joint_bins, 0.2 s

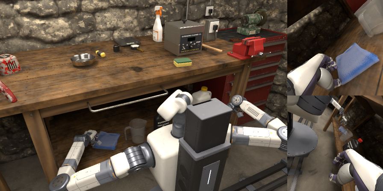R joints 81 137 -71 136 135 -76 -63, 198 -394 621, 0 -2 -100, 50 87 -1, 30, tips 15 24 125, 21 70 126, 4 69 125, -13 70 121, -28 72 109. L joints 26 72 -34 108 76 -33 -10, 566 324 487, 32 -12 -94, -78 53 -33, 32, tips 15 -23 124, 21 -69 125, 4 -70 125, -13 -71 122, -28 -73 109. Torso joints 244. Base. Camera -575 456 1477, 79 -35 -50, -41 -91 -2

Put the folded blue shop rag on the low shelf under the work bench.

128 128 128 128 128 128 128 80 128 128 128 128 128 128 128 128 128 128 128 128 128 128 128 121 131 127 128 130 136 125 84 128 128 128 128 128 128 128 128 128 128 128 128 128 128 128 128 128 128 128
